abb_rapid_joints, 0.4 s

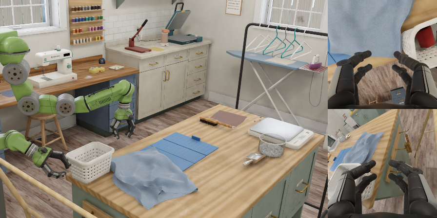R joints -51 -47 83 58 -4 -44 155, 444 180 1034, 65 53 -53, 28 -83 -48, 28, tips 19 -22 146, 18 22 147, -18 22 147, -18 -22 147. L joints 52 16 56 40 68 -153 87, 403 581 1060, 1 -8 -100, -31 -95 7, 50, tips 19 33 147, 18 -33 147, -18 -33 147, -18 33 147. Torso joints 826. Camera 1706 -711 1924, -58 73 -36, 77 64 5
T_ROB_R: MoveAbsJ [-50.6,-46.9,83.1,57.9,-4.4,-44.1,155.1], vmax, fine, tool0;
T_ROB_R: g_MoveTo 27.9;
T_ROB_R: Set_thumb [18.6,-22.0,146.3];
T_ROB_R: Set_index [18.4,22.0,146.5];
T_ROB_R: Set_middle [-18.4,22.2,146.5];
T_ROB_R: Set_ring [-18.4,-22.2,146.5];
T_ROB_L: MoveAbsJ [51.6,15.6,56.5,39.6,68.3,-153.3,86.6], vmax, fine, tool0;
T_ROB_L: g_MoveTo 50.0;
T_ROB_L: Set_thumb [18.6,33.2,146.6];
T_ROB_L: Set_index [18.4,-32.9,146.9];
T_ROB_L: Set_middle [-18.4,-32.8,146.6];
T_ROB_L: Set_ring [-18.4,32.8,146.7];
Set_torso [825.9];

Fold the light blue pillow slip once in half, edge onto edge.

T_ROB_R: MoveAbsJ [-50.6,-46.8,83.1,57.9,-4.4,-44.1,155.1], vmax, fine, tool0;
T_ROB_R: g_MoveTo 28.3;
T_ROB_R: Set_thumb [18.6,-21.8,146.3];
T_ROB_R: Set_index [18.4,21.9,146.6];
T_ROB_R: Set_middle [-18.4,22.1,146.6];
T_ROB_R: Set_ring [-18.4,-22.1,146.6];
T_ROB_L: MoveAbsJ [54.3,10.4,55.7,44.0,65.9,-153.0,80.8], vmax, fine, tool0;
T_ROB_L: g_MoveTo 50.1;
T_ROB_L: Set_thumb [18.7,33.3,146.6];
T_ROB_L: Set_index [18.4,-32.9,146.8];
T_ROB_L: Set_middle [-18.4,-33.1,146.5];
T_ROB_L: Set_ring [-18.4,32.9,146.7];
